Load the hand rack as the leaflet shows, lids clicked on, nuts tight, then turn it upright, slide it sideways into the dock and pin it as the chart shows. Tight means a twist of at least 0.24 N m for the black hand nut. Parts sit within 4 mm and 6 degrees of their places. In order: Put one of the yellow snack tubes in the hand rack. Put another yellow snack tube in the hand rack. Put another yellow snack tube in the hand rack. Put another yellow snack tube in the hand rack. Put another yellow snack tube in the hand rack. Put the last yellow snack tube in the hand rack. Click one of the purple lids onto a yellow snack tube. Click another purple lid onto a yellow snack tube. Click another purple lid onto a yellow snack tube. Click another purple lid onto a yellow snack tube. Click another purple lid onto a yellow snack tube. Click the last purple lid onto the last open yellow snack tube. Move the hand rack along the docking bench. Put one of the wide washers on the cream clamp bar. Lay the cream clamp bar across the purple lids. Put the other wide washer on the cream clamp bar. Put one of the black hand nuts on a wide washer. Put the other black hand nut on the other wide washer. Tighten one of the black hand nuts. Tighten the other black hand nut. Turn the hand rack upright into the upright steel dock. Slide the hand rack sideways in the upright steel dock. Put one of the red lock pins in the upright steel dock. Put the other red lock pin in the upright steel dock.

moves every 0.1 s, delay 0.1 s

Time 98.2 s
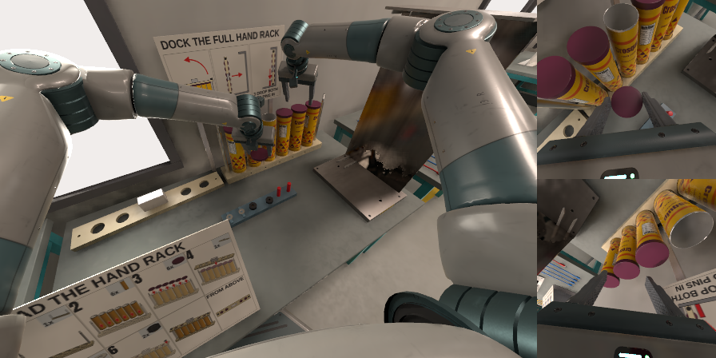C547 R538583444520585548408500539088e580521346 L493606393509587549598500481072e413524323

R561491534501505499460 L521424525501511499500e520477498
R551492529501504499460 L512436532501509500500
R539493521501503500460 L502452539500507500500
R523495512 L491473541
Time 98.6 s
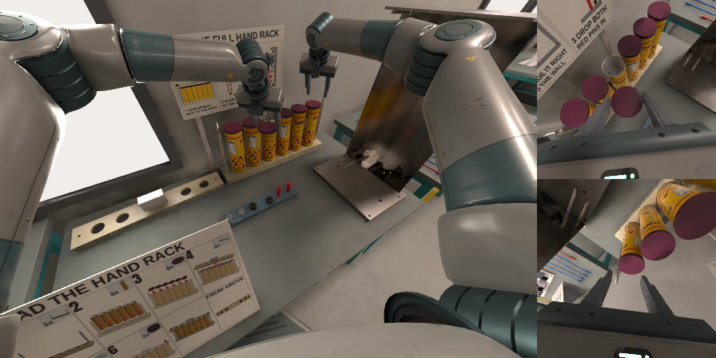C547 R555581454522585547410500543049e581523347 L499585401515587547596500470072e418518322

L486488536501502499500
L487497524
hold
hold
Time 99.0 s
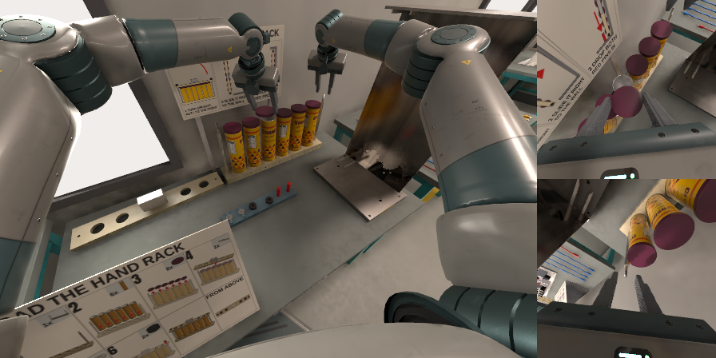C547 R561580458523585547410500544040e580524347 L496579413517587546594499467072e421520323

hold
hold
hold
hold
